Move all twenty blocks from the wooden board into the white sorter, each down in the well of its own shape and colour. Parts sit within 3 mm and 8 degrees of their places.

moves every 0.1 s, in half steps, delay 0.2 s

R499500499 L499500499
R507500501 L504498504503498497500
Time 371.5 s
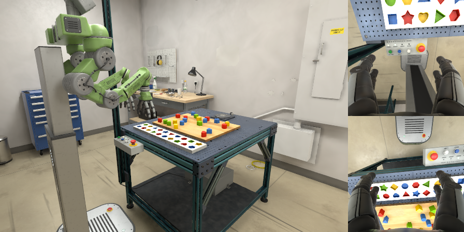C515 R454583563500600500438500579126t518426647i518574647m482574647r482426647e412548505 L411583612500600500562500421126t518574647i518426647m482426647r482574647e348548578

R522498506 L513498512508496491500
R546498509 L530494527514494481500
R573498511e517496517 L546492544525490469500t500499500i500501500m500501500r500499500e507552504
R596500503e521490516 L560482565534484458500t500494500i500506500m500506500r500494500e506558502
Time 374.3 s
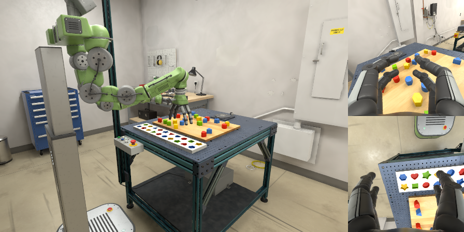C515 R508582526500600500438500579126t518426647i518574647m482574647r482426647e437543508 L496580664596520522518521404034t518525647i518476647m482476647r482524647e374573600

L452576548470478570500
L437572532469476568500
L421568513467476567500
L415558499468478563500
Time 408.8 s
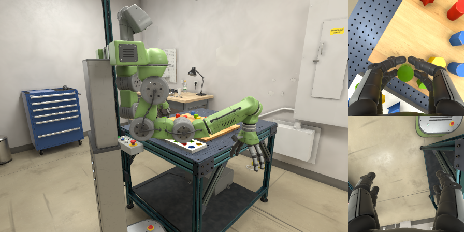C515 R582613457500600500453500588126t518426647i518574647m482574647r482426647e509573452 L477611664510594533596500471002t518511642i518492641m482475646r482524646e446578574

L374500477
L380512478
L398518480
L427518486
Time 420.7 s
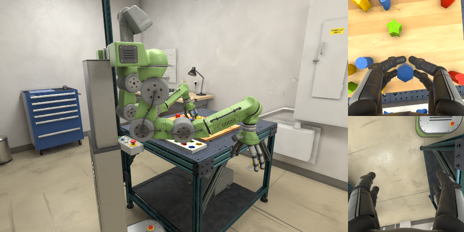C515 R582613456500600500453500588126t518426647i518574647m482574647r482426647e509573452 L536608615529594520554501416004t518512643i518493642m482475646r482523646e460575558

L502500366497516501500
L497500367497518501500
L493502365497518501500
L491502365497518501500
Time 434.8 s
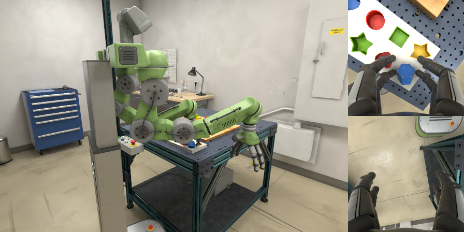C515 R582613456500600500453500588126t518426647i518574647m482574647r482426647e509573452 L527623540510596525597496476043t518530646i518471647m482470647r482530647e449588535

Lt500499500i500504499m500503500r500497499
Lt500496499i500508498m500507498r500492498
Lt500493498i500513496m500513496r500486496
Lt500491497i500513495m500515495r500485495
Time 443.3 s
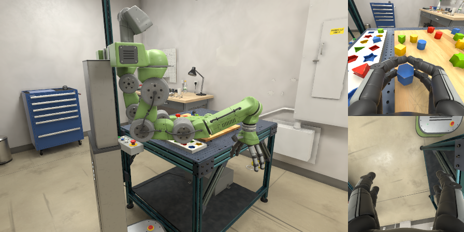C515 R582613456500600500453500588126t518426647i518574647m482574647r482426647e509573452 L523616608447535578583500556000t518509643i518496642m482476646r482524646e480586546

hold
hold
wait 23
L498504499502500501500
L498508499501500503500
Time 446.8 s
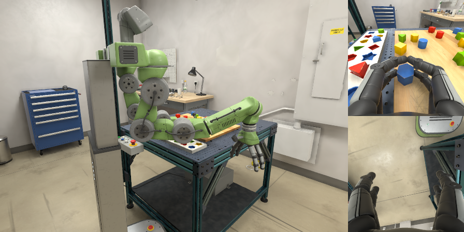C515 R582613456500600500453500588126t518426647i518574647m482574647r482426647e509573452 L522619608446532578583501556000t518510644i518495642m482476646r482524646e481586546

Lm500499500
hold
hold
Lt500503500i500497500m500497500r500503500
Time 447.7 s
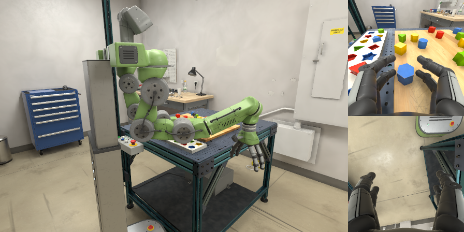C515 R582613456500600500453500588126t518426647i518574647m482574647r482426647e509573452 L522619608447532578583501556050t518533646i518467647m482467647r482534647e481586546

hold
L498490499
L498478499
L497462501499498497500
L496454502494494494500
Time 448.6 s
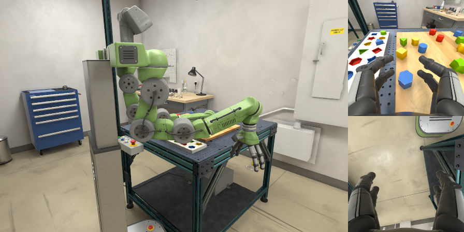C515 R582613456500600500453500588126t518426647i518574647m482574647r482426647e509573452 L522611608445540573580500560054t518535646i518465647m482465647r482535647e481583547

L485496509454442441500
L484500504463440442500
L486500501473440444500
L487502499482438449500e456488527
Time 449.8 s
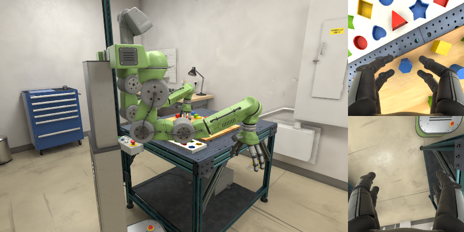C515 R582613456500600500453500588126t518426647i518574647m482574647r482426647e509573452 L519612607489599496469500595054t518535646i518465647m482465647r482535647e466562562

L504500493496438502500
L505500496492438505500
L507498497490440508500
L507496497488440509500
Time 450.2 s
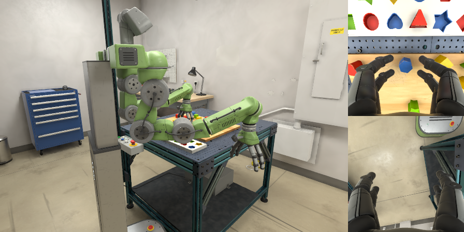C515 R582613456500600500453500588126t518426647i518574647m482574647r482426647e509573452 L519612605492599493430500572054t518535646i518465647m482465647r482535647e465562562

L507496497484440507500
L504496500481440505500
L503496502479440504500
L505496503478438501500
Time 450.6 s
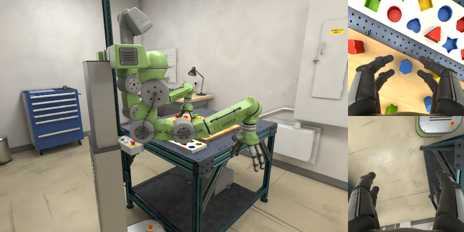C515 R582613456500600500453500588126t518426647i518574647m482574647r482426647e509573452 L522612604493597478404500529054t518535646i518465647m482465647r482535647e468556567

L505496503478440498500
L502496504476442497500
L500498504477446495500
L499500502483454494500
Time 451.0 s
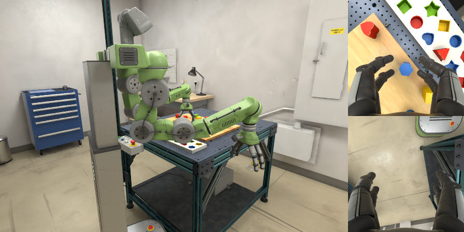C515 R582613456500600500453500588126t518426647i518574647m482574647r482426647e509573452 L523611604504593464401500490054t518535646i518465647m482465647r482535647e467557571

L499504502489468495500
L499506502493482496500
L500504500497492498500
hold
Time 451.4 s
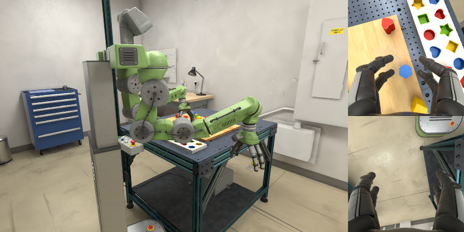C515 R582613456500600500453500588126t518426647i518574647m482574647r482426647e509573452 L524611605520587456409499458054t518535646i518465647m482465647r482535647e463559572

hold
hold
hold
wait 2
L497510498
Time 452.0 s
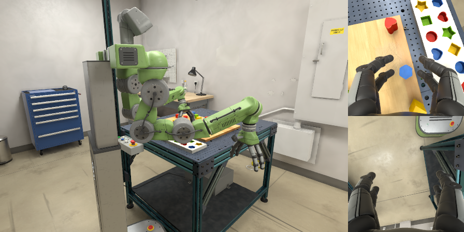C515 R582613456500600500453500588126t518426647i518574647m482574647r482426647e509573452 L524612605522587455411499454054t518535646i518465647m482465647r482535647e462559572

Re502498501 L494520499501498498500e495524497
Re502496501 L494526499e495532497
Re502496501 L497526498e498530499
L498518499e502520501
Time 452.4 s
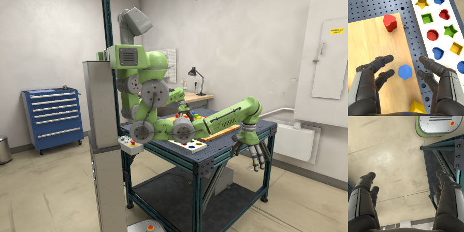C515 R582613456500600500453500588126t518426647i518574647m482574647r482426647e509573452 L524615605523587456411500454054t518535646i518465647m482465647r482535647e461563572

Re502500501 L498512499t500498500i500503500m500503500r500497500e502518501
L498508499t500492500i500509500m500508500r500492500e502512501
Lt500488500i500512500m500512500r500488500e502508501
Lt500488500i500512500m500512500r500488500
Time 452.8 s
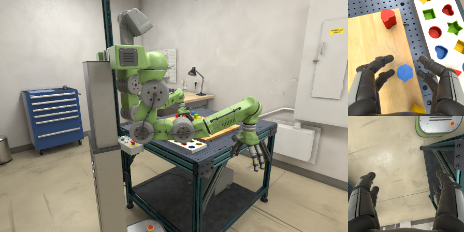C515 R582613456500600500453500588126t518426647i518574647m482574647r482426647e509573452 L524619605523586455411500454048t518532646i518468647m482468647r482532647e461567572

Lt500488500i500512500m500512500r500488500
Lt500497500i500503499m500502499r500498499
Lt500500499i500504498m500507497r500493497
L499500497t500498497i500507496m500513495r500487495
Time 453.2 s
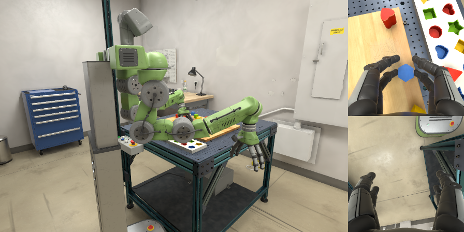C515 R582613456500600500453500588126t518426647i518574647m482574647r482426647e509573452 L524619605523587456411500454022t518518646i518481647m482476648r482525648e461567572

Lt500493496i500512495m500518494r500483494
hold
Lt500497499i500505498
hold
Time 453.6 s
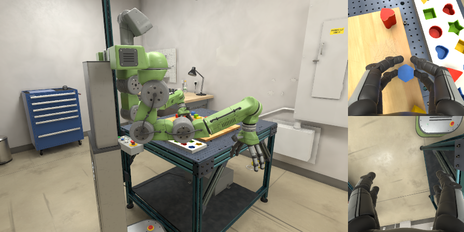C515 R582613456500600500453500588126t518426647i518574647m482574647r482426647e509573452 L524619605523587456411500454007t518513643i518491642m482476646r482524646e461567572

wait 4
L498488499
Re502498501 L498476496e502498501
L503462488e502496497
L511454474500498500500e502494489
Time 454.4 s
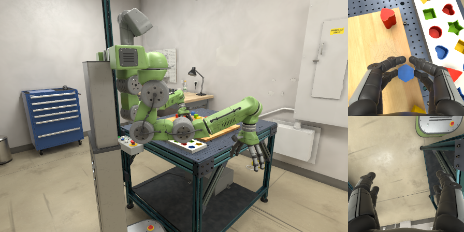C515 R582613456500600500453500588126t518426647i518574647m482574647r482426647e509573452 L524618605523587456411500454005t518513643i518492641m482476646r482524646e461567572

L523456451500494500500e501502475
Re502500501 L531468425500492500500e500520462
Re502496501 L535482404500490500500e494540452
L533492389498490499500e489546444
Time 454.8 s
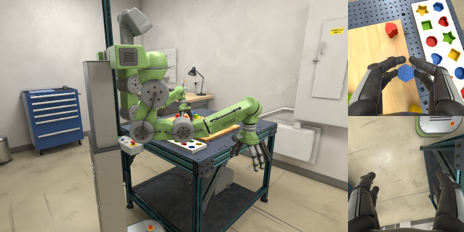C515 R582613457500600500453500588126t518426647i518574647m482574647r482426647e509573452 L527609597525587457413500451005t518513643i518492641m482476646r482524646e461568566

Re503504499 L525500382498488499500e483548443
Re502500501 L518500382497488501500e479546445
Re502496501 L508502383497488501500e471544447
L499508382498488499500e461538448
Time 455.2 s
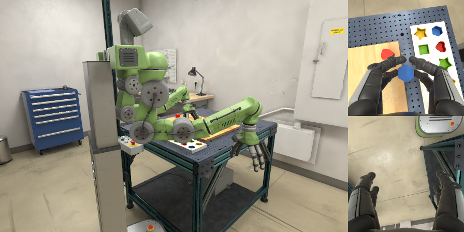C515 R582613456500600500453500588126t518426647i518574647m482574647r482426647e509573452 L534608574528587460417501444005t518513643i518492641m482476646r482524646e457578554

Re502502501 L487518382498488499500e450536448
Re502498501 L481526385498490499500e444534454
L475530396497490501500
L474530412497492501500
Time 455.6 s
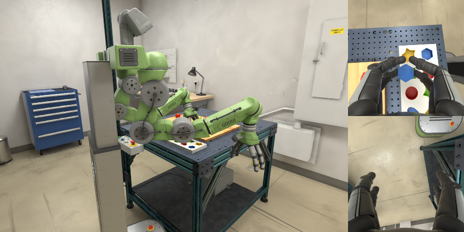C515 R582613456500600500453500588126t518426647i518574647m482574647r482426647e509573452 L534610552531587462422501437005t518513643i518492641m482476646r482524646e450585545

L479522438498494499500
L485516463
L492508483
hold
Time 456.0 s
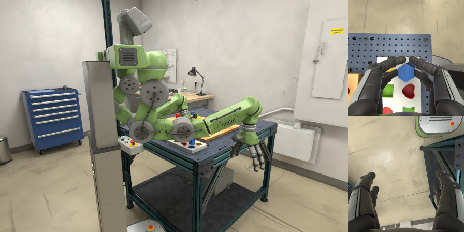C515 R582613456500600500453500588126t518426647i518574647m482574647r482426647e509572452 L529615533534587464426501432005t518513643i518492641m482476646r482524646e439590539

hold
hold
hold
hold
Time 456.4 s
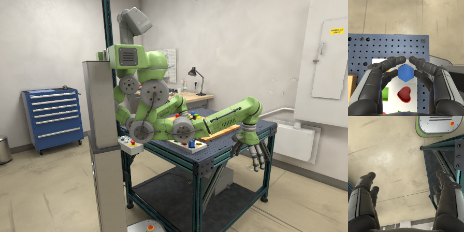C515 R582613456500600500453500588126t518426647i518574647m482574647r482426647e509572452 L528616531534587464426500432005t518513643i518492641m482476646r482524646e437590538

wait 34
L497504501498498499500
L498508503
L498510503
L499510502
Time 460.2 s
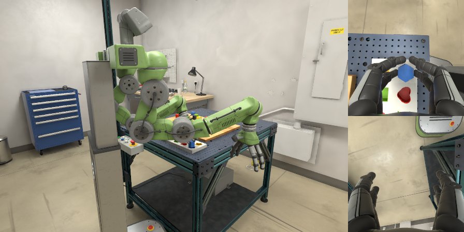C515 R582613456500600500453500588126t518426647i518574647m482574647r482426647e509572452 L528617531535586463427500432005t518513643i518492641m482476646r482524646e437590538

L497510501
L497510501i500500501
L498512499500500500500t500503501i500496502m500512496r500488496
L498514499t500508503i500489504m500505499r500495499
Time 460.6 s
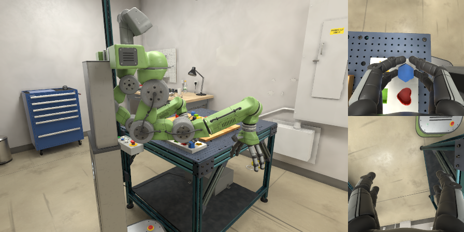C515 R582613456500600500453500588126t518426647i518574647m482574647r482426647e509572452 L528620532535586463427500432005t518513643i518492641m482476646r482524646e436592538

L498512499t500511503i500485504m500499500r500500501
L497508501i500487503r500501500
Lt500504501
hold
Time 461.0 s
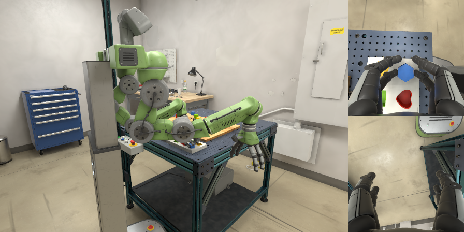C515 R582613456500600500453500588126t518426647i518574647m482574647r482426647e509572452 L529622531534586463427500432025t518522646i518481645m482475647r482525647e436592538

Lr500499500
hold
Lt500504500i500496500m500498500r500502500
Lt500508500i500492500m500493500r500507500
Lm500492500r500508500
Lm500495500r500505500
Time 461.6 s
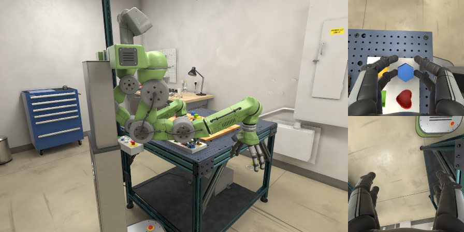C515 R582613456500600500453500588126t518426647i518574647m482574647r482426647e509572452 L528623532534586463427500432037t518527646i518474646m482473647r482527647e436592538

L498498499
L498488499
L497476501
L498462503502500501500
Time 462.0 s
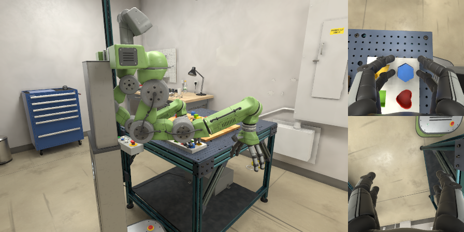C515 R582613456500600500453500588126t518426647i518574647m482574647r482426647e509572452 L528623531534586463427500432048t518532646i518468646m482467647r482533647e436592538

L498452511502496504500t500502500i500498500m500499500r500501500
L500454531506490509500
L501464557512484514500e536476510
Re503506499 L503480591518474520500m500499500r500501500e549482516
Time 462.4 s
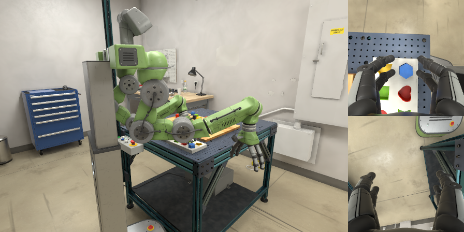C515 R582613456500600500453500588126t518426647i518574647m482574647r482426647e509572452 L528614533534588465429500430050t518533646i518467646m482467647r482533647e439588539

L505494618522466525500e558484524
L505502634520462529500e563478531
L505502641518460528500
L502502646515458525500
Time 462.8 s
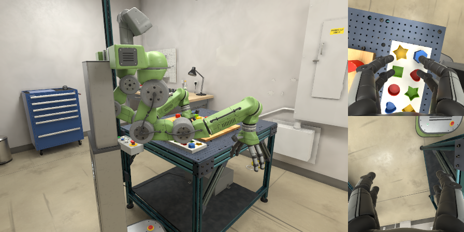C515 R582613456500600500453500588126t518426647i518574647m482574647r482426647e509573452 L529611551526594480441499419052t518534646i518466646m482466647r482534647e447585542

L499500647511458521500
L499500647508460517500
L499500647507460511500
L498500649506458506500
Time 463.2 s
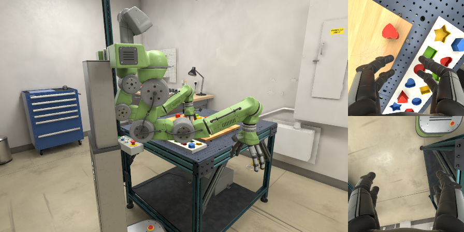C515 R582613456500600500453500588126t518426647i518574647m482574647r482426647e509573452 L530612582511599494468498405052t518534646i518466646m482466647r482534647e460577551

L497500651503458502500
L497498651504458498500
L496496650504460493500
L494496648506460487500
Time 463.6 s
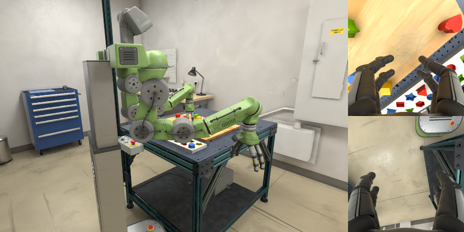C515 R582613456500600500453500588126t518426647i518574647m482574647r482426647e509573452 L530612617505600498501498400052t518534646i518466646m482466647r482534647e472570572

L492496647508460484500
L490496646511458478500
L490494646514458473500
Re502498501 L489494645518460471500e485494563
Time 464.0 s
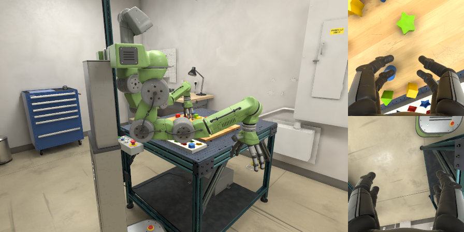C515 R582613457500600500453500588126t518426647i518574647m482574647r482426647e508573452 L529612649513599502530498405052t518534646i518466646m482466647r482534647e474563590

L489494641521460469500
L490496625523464470500
L492496605524470472500
L493502573520478479500
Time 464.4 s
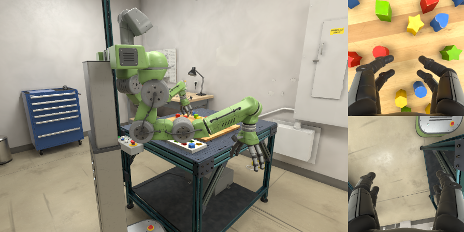C515 R582613457500600500453500588126t518426647i518574647m482574647r482426647e508573452 L528611676527595516554499416052t518534646i518466646m482466647r482534647e472561600

L496504545514486488500
L500502519509492494500
hold
hold
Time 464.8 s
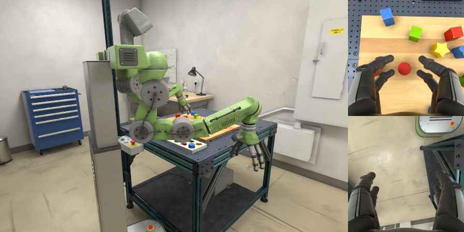C515 R582613457500600500453500588126t518426647i518574647m482574647r482426647e508573452 L527611693536588531567499426052t518534646i518466646m482466647r482534647e469561605

hold
hold
hold
hold
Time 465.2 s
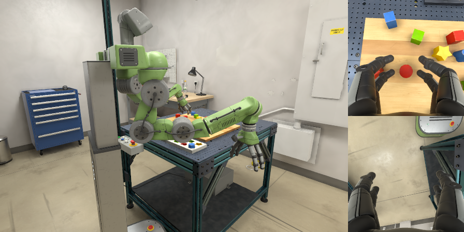C515 R582613457500600500453500588126t518426647i518574647m482574647r482426647e508573452 L527611694537587533568499427052t518534646i518466646m482466647r482534647e469561605

hold
hold
hold
L499498495
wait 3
L501506498
